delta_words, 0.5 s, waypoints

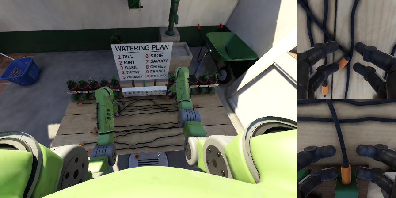R 220 719 467, 0 100 -8, -100 -1 -7, 26, tips 18 -21 130, 18 21 130, -18 21 131, -18 -21 131. L -243 711 315, 2 100 0, 14 0 -99, 22, tips 18 19 146, 18 -19 147, -18 -19 146, -18 19 146. Base. Camera 757, 0 85 53, 100 0 0

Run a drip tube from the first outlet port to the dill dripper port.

R left 1 up 15 tipaway 0 close 1t500500500i500500500m500500500r500500500 L right 1 up 2 open 1t500500500i500500500m500500500r500500500 B500500500
